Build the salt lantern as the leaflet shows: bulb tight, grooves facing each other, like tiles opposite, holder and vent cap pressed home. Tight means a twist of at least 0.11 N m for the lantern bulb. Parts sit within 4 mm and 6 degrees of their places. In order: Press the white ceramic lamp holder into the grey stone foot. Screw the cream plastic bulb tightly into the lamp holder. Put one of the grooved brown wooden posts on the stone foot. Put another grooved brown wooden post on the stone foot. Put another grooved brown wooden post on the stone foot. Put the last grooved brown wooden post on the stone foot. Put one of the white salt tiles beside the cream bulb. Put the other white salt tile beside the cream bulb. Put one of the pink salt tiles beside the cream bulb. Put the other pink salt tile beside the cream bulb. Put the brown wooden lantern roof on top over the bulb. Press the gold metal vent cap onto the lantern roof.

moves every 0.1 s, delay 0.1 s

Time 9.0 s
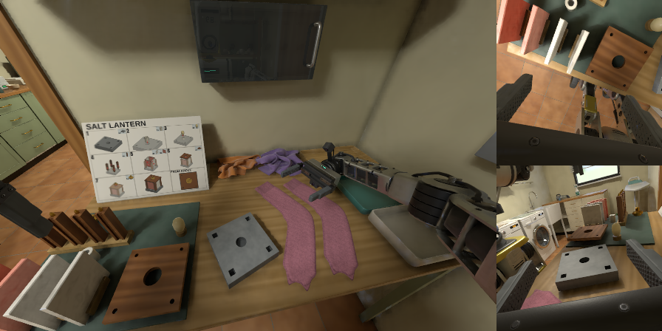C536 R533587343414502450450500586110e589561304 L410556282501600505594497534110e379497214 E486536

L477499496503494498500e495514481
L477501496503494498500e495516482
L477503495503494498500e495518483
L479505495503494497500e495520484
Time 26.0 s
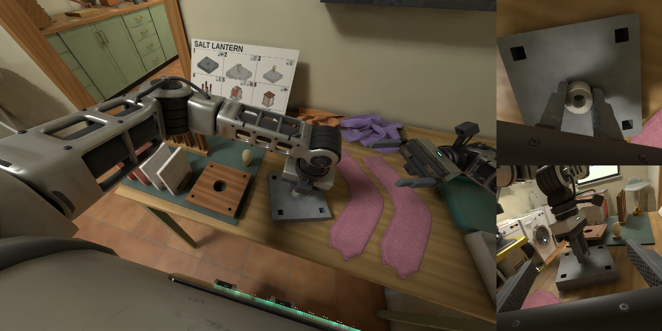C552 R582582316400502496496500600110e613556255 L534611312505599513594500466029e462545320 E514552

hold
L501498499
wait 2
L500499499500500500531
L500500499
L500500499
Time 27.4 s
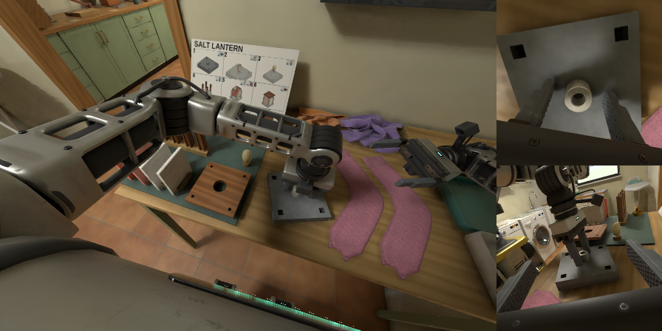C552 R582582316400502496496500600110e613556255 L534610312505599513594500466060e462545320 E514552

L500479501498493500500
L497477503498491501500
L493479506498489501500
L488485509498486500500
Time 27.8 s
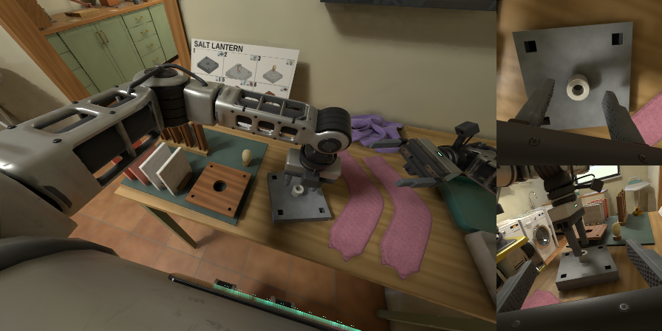C552 R582582316400502496496500600110e613556255 L534601312503599510597499476060e462540321 E514552

L483492513498483500500
L480496516498483499500
L479498518498483499500
L479498518498482500500
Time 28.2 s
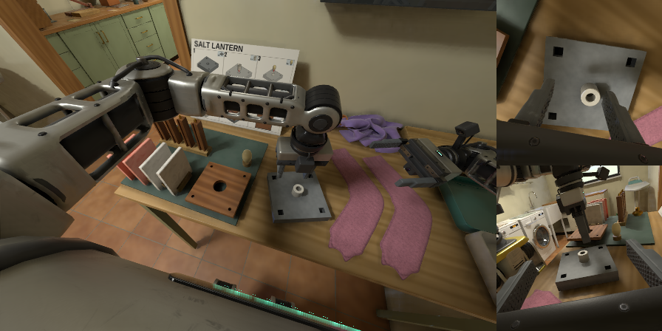C552 R582582316400502496496500600110e613556255 L526597319502600508600498503060e452539323 E514552

L478497518498482500500
L478498518499483500500e478498501
L478499518499483499500e478498500
L479499518498483499500e481497500
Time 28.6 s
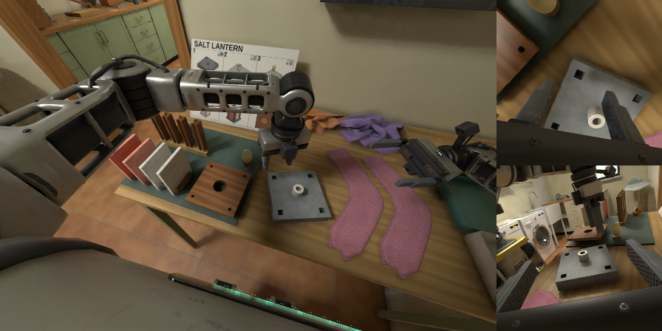C552 R582582316400502496496500600110e613556255 L517596326500600506596498527060e445539323 E514552

L479499519498483500500e481500499
L479498520499482500500e484499499
L479499518498482500500
L479499517498483499500
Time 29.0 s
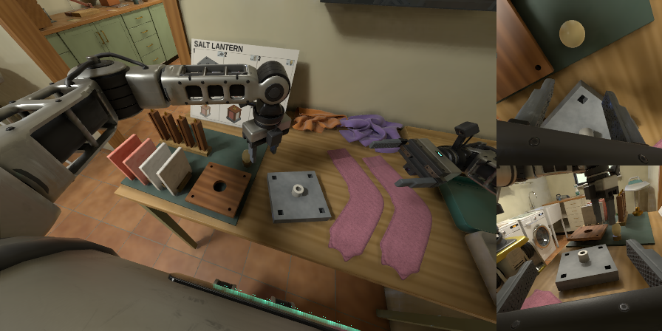C552 R582582316400502496496500600110e613556255 L508595335500600503586498552060e437539323 E514552

L480499517499483499500
L482503516499484500500
L486509513499487500500
L492518508499493500500
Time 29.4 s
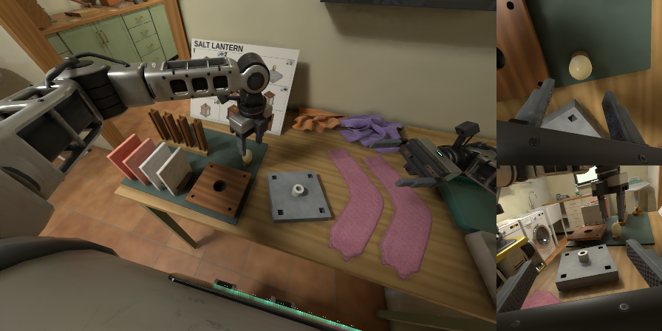C552 R582581316400502496496500600110e613556255 L499595342501600501569499572060e430539322 E514552

L497525503
L500527501
L501525500
L501518500
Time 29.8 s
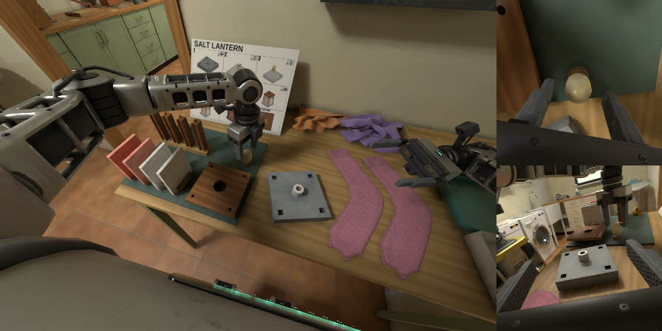C552 R582582316400502496496500600110e613556255 L497606344501600500565500576060e429545321 E514552

L500510501
L500504501
hold
hold
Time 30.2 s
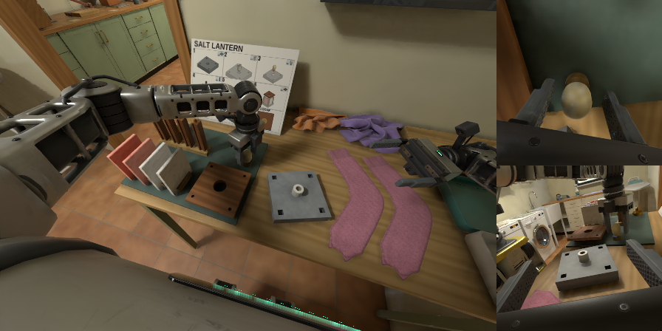C552 R582582316400502496496500600110e613556255 L497610345501600500565500576060e430546321 E514552

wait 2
L499499499500499500486
hold
L499499499
hold
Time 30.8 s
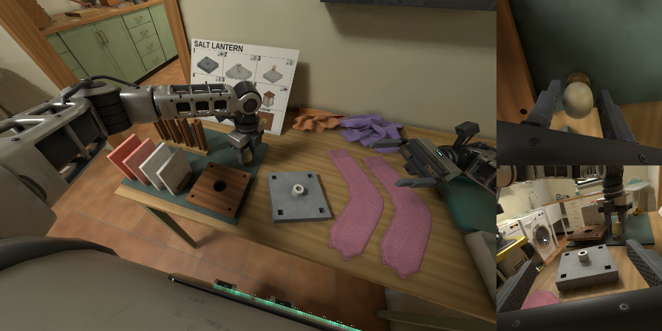C552 R582582316400502496496500600110e613556255 L497610344501600500564500577046e429546320 E514552

L500500499
hold
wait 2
L500500500500500500497
hold
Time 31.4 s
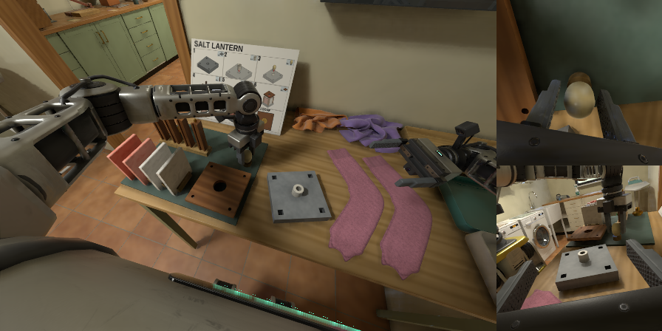C552 R582582316400502496496500600110e613556255 L497610344501600500564500577046e429546320 E514552

L500500500500500500497
hold
L500500500500500500497
hold
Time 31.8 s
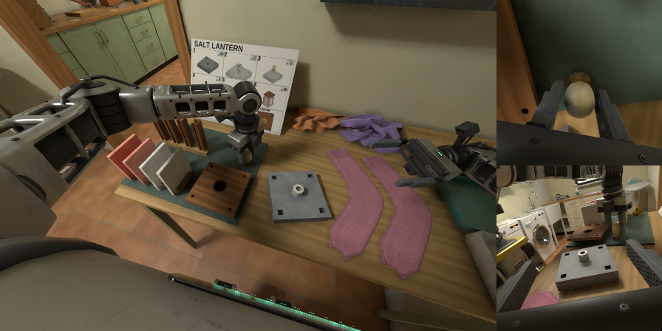C552 R582582316400502496496500600110e613556255 L497610344501600500564500577037e429546320 E514552

L500500500500500500497
hold
L500500500500500500497
hold
hold
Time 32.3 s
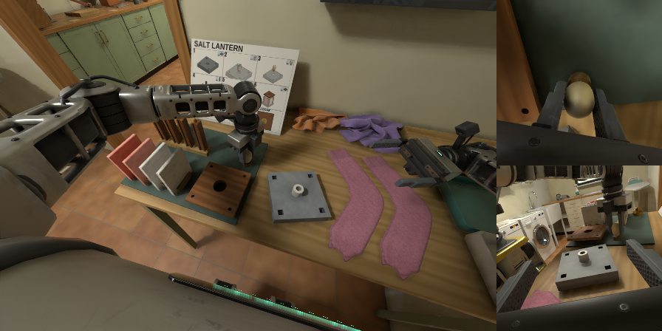C552 R582582316400502496496500600110e613556255 L497610344501600500564500577032e429546320 E514552

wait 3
R498501499500500500470 L500497500
R496502499500500499500 L500493500
R494504499 L500487500
R491506499500500498500 L500481499e498488502
R488509499500500497500 L499476499
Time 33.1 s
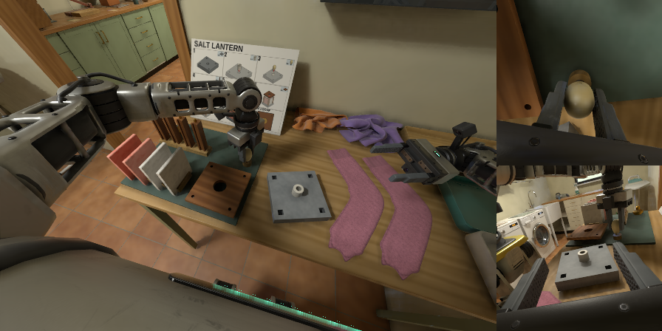C552 R580582316400502496496500600080e614556254 L497607344501600500564500577032e429545321 E514552

R486511499500500497500 L500474498
R486510499500500497500 L503477496
R487509498500500497500 L508483492
R487510498500500497500 L515489488
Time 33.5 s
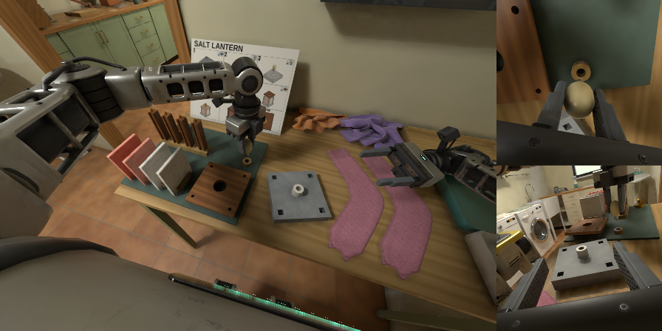C552 R574587316400507496496500600080e615557252 L498595342501600500564499577032e429539322 E514552

R487511498500500497500 L520494485
R488511499500500497500 L522497483
R488512499500500497500 L522499481
R487511499500500497500 L522498480
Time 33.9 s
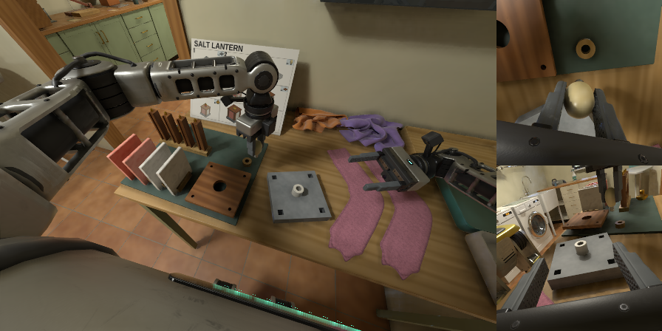C552 R569591315401511496496500600080e615558251 L505593337500600500564500577032e434539323 E514552

R487510499500500497500 L521497480e519496502
R487511499500500497500 L522497481
R487511498500500497500 L522499482
R486511498500500497500 L521500481
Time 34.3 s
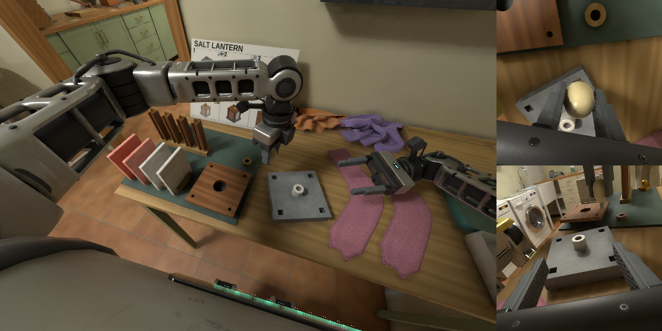C552 R563596315401516496495500600080e614559251 L515592328500600500564500577032e443538323 E514552

R485511498500500497500 L520500480
R486510497501500497500 L520499481
R488509497501500497500 L521499482
R490508498500500497500 L521500483
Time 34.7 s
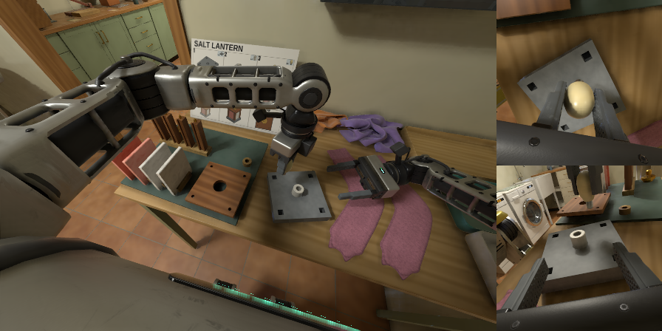C552 R556601314402520495495500600080e614560250 L524592319500600500564500577032e452539323 E514552

R491506499 L520502484
R493504500500500499500 L514506488
R496503501500500499500 L509509492
R498501501500500499500 L505510496
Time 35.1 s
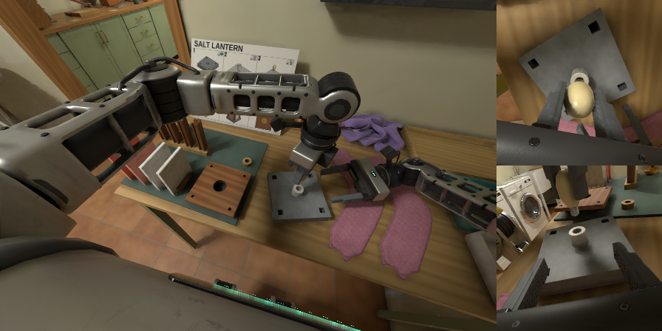C552 R552604313403523496495500600080e613561250 L532593312500600500564500577032e461540321 E514552

L502508499
L500504500
L500501500
hold
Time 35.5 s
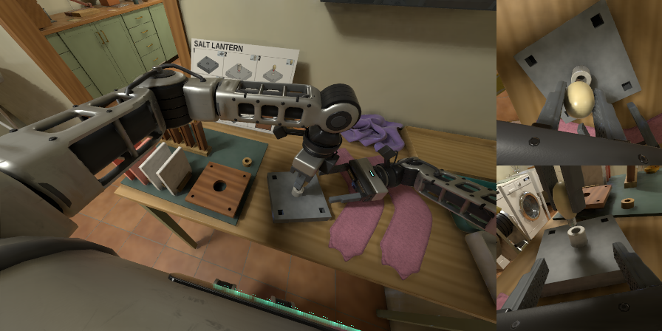C552 R552604313403524496495500600080e613561250 L534596311501600500564500577032e462542321 E514552

hold
R500501500 L500501500
R499501499500500499500
R498502499500500497500 L501502501
R498503499500500496500 L501502501
R497505499500500495500 L502503501
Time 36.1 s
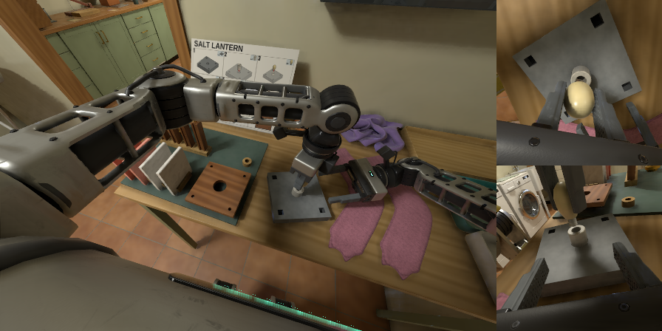C552 R551605313404527496496500600080e614560250 L534597312501600500564500577032e462542321 E514552

R497506499501500494500 L502504501
R497506499501500493500
R496506499500500493500 L501501500
R496506499500500495500 L501501500
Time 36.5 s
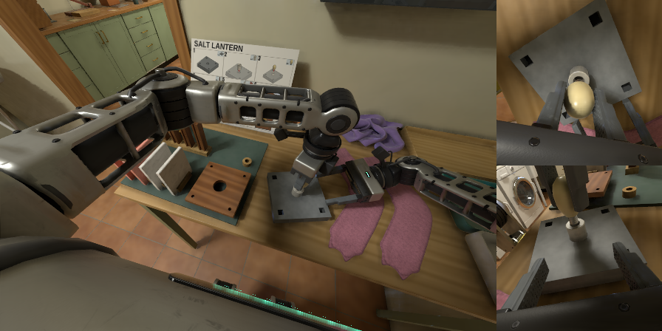C552 R550607313406535496495500600080e614559250 L534598312500600500564500577032e463543320 E514552

R497506500500500496500
R498505500
R499504500
R501504500
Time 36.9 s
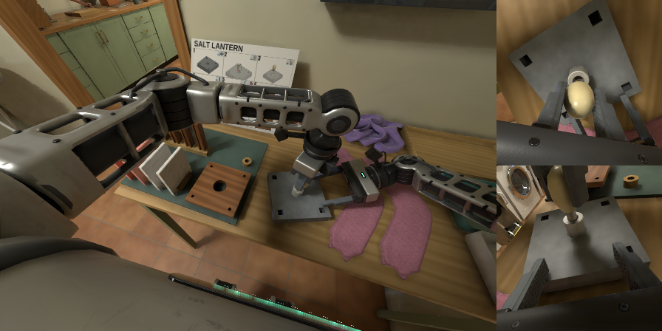C552 R549609313408540496495500600080e614559250 L535598312501600500564500577032e463543320 E514552

R501505499
R501505499
hold
hold
hold
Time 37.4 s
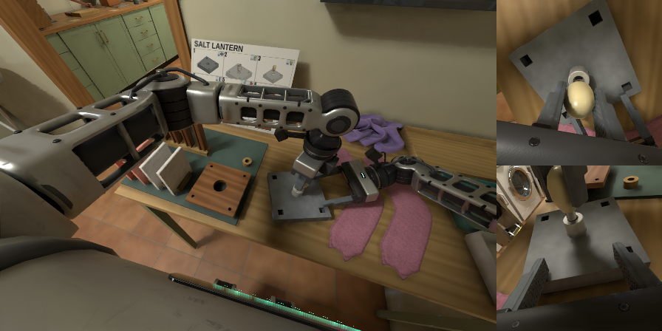C552 R549609313408539496495500600080e614559251 L535598312501600500564500577032e463543320 E514552

hold
L499500501
L499501501
L500502500
L500502500
L500502501
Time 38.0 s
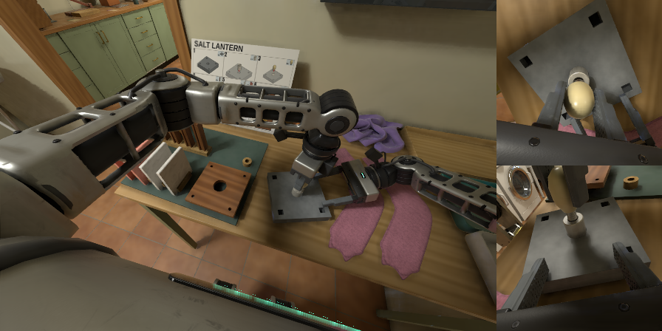C552 R549609313408539496495500600080e614559251 L534599312501600500564500577032e463543320 E514552

L500503501
L500503501
L501502501
L501501501
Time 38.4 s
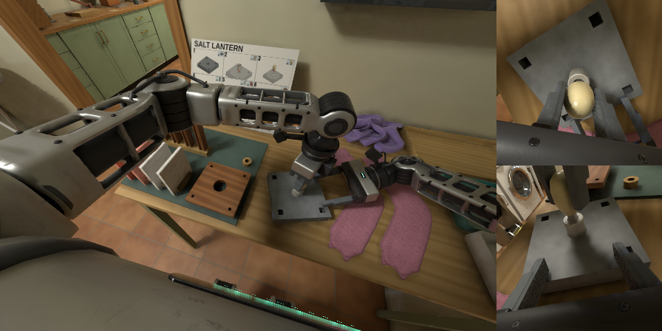C552 R549609313408539496495500600080e614559251 L534600312501600500564500577032e462544320 E514552

L501501501
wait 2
L501501501500504500500
L501501500500508499500e499495501
L501501500500513499500
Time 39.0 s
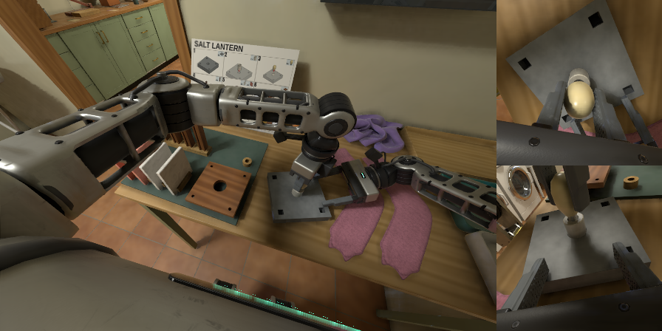C552 R549609313408539496495500600080e614559251 L534600312500600500566500575032e463544320 E514552

L501502500500519500500
L501502500501525500500
L501501500500529500500
L501502500500531500500
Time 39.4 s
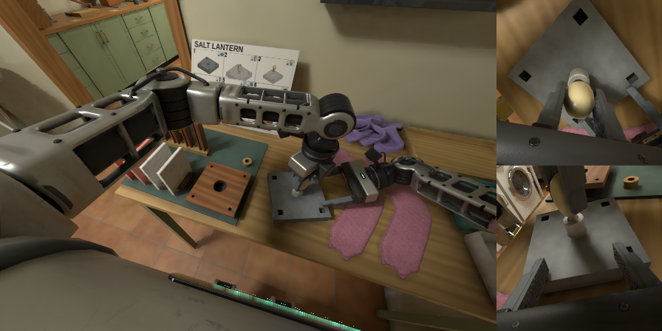C552 R549610313408539496495500600080e614559251 L535600312500600500584500554032e463542321 E514552

L500502500500531500500
L500501500500531500500
L499501500500531500500
L499501500500530500500e499496501
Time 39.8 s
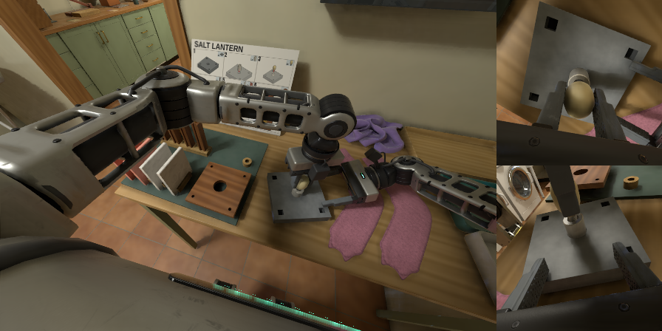C552 R549610313408539496495500600080e614559251 L534600312500600500600500504032e463542321 E514552

L499502500500530500500
L500502500500530500500
L500502500500530500500
L499502500500531501500
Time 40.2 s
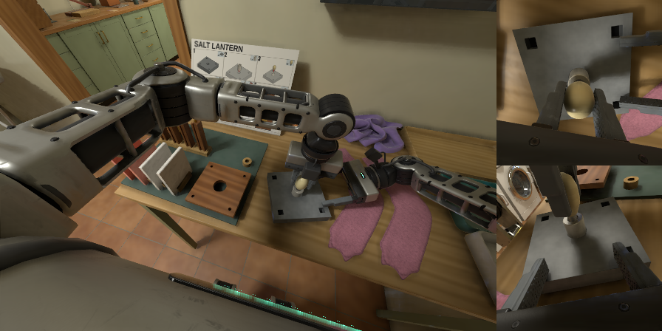C552 R549609313408539496495500600080e614559251 L534600312501600500593499464032e462541321 E514552

L499501501500531501500
L499501501500530501500e499494501
Re501497501 L499501501500530500500
L499501501500530500500
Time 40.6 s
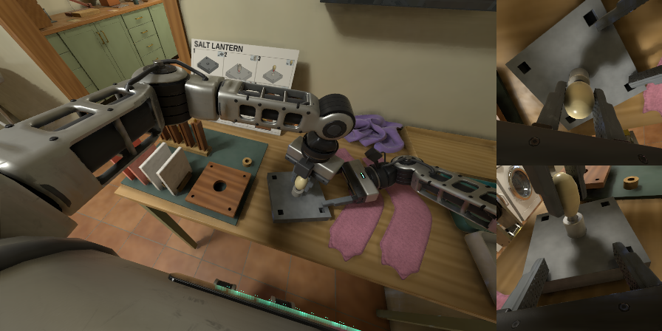C552 R549609313408539496495500600080e614559251 L534600312500600500567499426032e463539321 E514552

L500501501500530501500
L500501501500531501500
L499502501500531500500
L499502501500530500500
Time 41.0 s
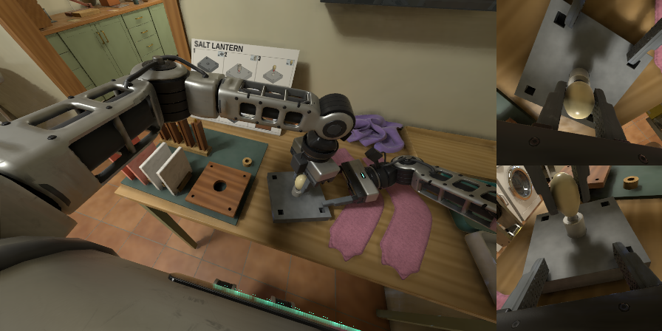C552 R549609313408539496495500600080e615558251 L534600312500600499526499403032e463538321 E514552

L499502501500529501500
L499502501500527501500
L499502501501523500500
L499502501500516500500e501497500
